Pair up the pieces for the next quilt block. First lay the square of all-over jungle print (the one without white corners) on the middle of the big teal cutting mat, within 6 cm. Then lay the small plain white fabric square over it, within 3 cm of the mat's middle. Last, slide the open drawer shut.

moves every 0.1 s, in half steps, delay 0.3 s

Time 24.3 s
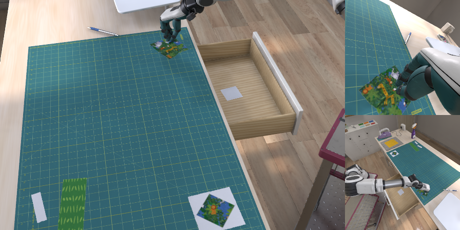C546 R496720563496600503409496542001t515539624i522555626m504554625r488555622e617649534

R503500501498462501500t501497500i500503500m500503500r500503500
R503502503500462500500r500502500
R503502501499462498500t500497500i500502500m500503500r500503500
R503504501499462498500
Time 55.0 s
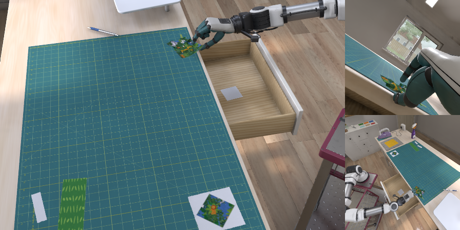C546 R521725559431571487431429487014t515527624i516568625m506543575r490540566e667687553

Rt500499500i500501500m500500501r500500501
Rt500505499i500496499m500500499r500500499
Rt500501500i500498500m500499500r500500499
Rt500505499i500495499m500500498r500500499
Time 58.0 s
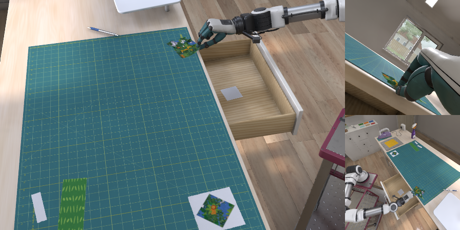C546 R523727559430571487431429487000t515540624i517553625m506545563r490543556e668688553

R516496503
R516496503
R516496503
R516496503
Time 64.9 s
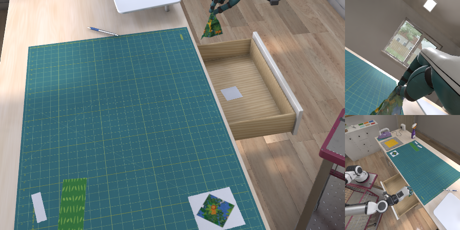C546 R532689557433573487428432486000t515540624i517553625m506545563r490543555e676655543

R455476453
R452482452
R449488451500502500500
R449490449501500497500
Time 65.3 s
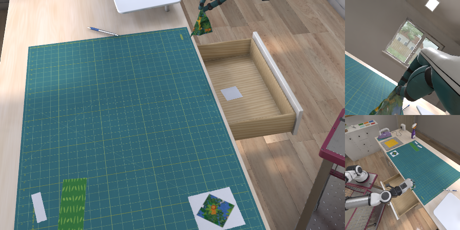C546 R522681548435575487427433486000t515540624i517553625m506545563r490543555e668648540

R449492451501500497500
R449494451
R451496450
R449496449501500497500
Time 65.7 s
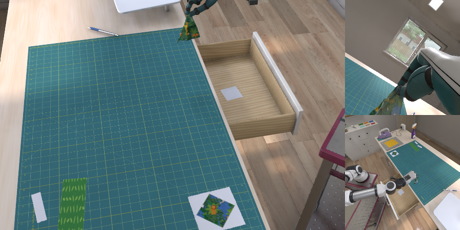C546 R511679537436576488426434486000t515540624i517553625m506545563r490543555e659645539

R447498449
R449500449
R451500448500500500500
R451500448501500497500
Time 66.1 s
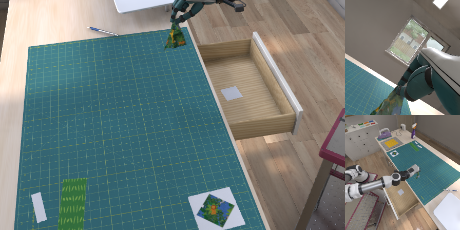C546 R499680526437577488425436486000t515540624i517553625m506545563r490543555e648643538

R451500448
R451502448
R451504450499500498500
R452504452
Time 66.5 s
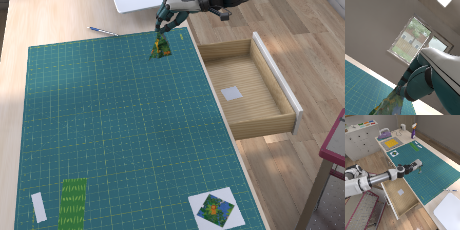C546 R488680515438578488424437485000t515540624i517553625m506545563r490543555e636641535

R451502450
R449504451502502499500
R450504446501500497500
R451502450
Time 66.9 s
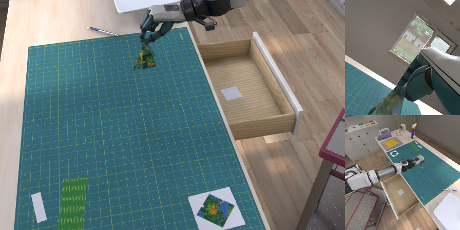C546 R477682505439578488423438485000t515540624i517553625m506545563r490543555e623640531

R450502446501500497500e438502466
R453504447e440504465
R455504448
R453504449500502500500
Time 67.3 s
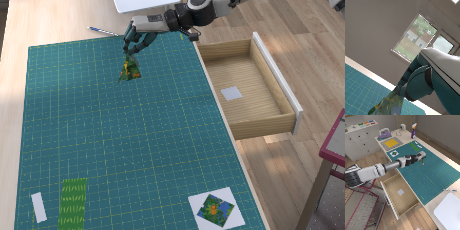C546 R465684493440579488422439485000t515540624i517553625m506545563r490543555e611640525

R453504447499500498500
R453504449501500497500
R456504452
R460504455
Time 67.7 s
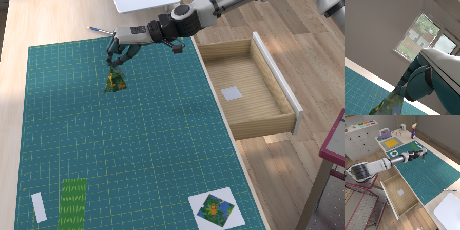C546 R454686482441580489421440485000t515540624i517554625m506545563r490543555e599640517

R464504462
R470504466500500500500
R475504473501500497500
R479502478
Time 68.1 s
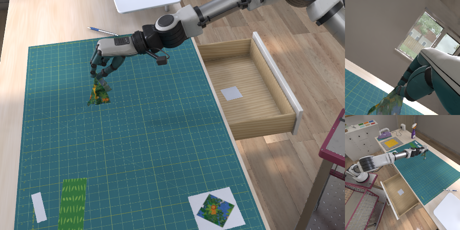C546 R444688472443581489420441485000t515540624i517554625m506545563r490543555e588640506

R484498480
R489502487
R492500490
R498498494
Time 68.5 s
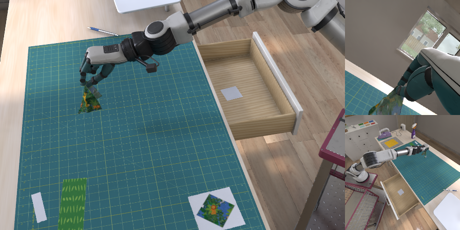C546 R439689466444582489420443485000t515540624i517554625m506545563r490543555e581640498

hold
hold
hold
hold
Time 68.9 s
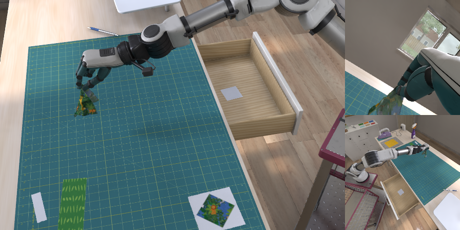C546 R437690464444582489420443485000t515540624i517554625m506545563r490543555e579641495

hold
hold
hold
hold
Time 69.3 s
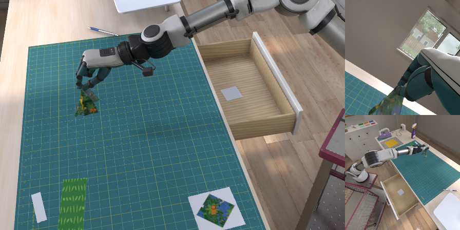C546 R437690464444582490420443485000t515540624i517554625m506545563r490543555e579641495

hold
hold
hold
hold
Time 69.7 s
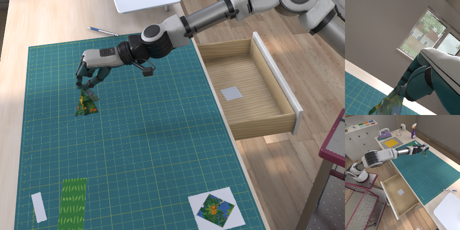C546 R437690464444582490420443485000t515540624i517554625m506545563r490543555e579641495

hold
R505500502
R507506502
R511516502
R516522503
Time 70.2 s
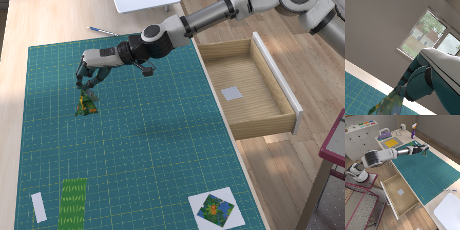C546 R437690464444582490420443485000t515540624i517554625m506545563r490543555e579641495

R518524502
R520522503e504528535
R522522502e506528534
R523520504e508526533
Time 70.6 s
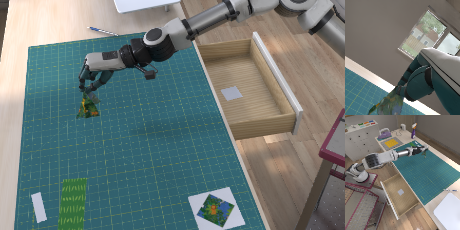C546 R438694465444582490420443485000t515540624i517554625m506545563r490543555e580644500

R526520505e509524531
R526518507e511522530
R528518507e513520529
R530516506e515518529
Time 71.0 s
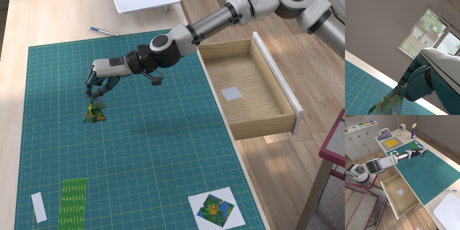C546 R442699465443582490420443485000t515540624i517553625m506545563r490543555e582649507

R531516503e514518527
R530516506e514518527
R530514506e514518527
R533514507
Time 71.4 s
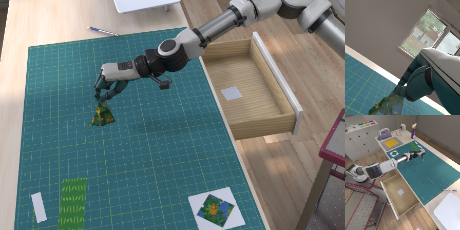C546 R448704466443582490420442485000t515540624i517553625m506545563r490543555e585653514

R530514506
R525512504
R518508504
R516504503
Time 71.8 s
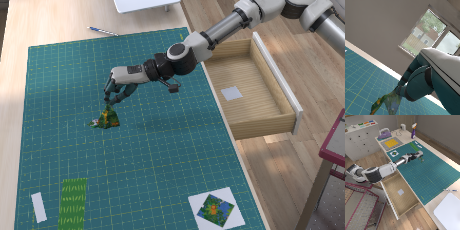C546 R454708468443582490420442485000t515540624i517553625m506545563r490543555e589657520

hold
hold
hold
hold
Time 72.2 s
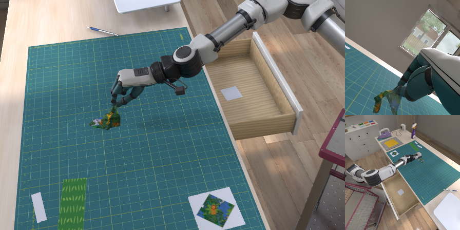C546 R458710468443582490420442485000t515540624i517553625m506545563r490543555e591659523

hold
hold
hold
hold
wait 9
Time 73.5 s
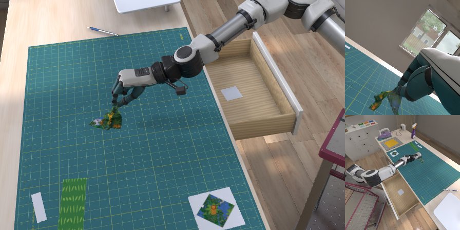C546 R458710468443582490420443485000t515540624i517553625m506545563r490543555e591659523

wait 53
R507500502
R510504503
R512510504
R515512505
R517514506
R520516508
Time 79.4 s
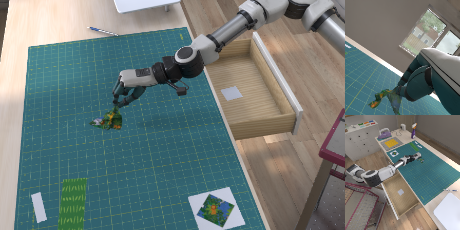C546 R459711469443582490420443485000t515540624i517553625m506545563r490543555e592660524

R522518509
R522518509
R522518509
R521514509
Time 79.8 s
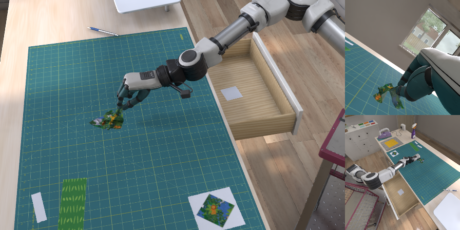C546 R462715470443582490420443485000t515540624i517553625m506545563r490543555e593663527

R522514509
R522514509
R525512510
R527512505
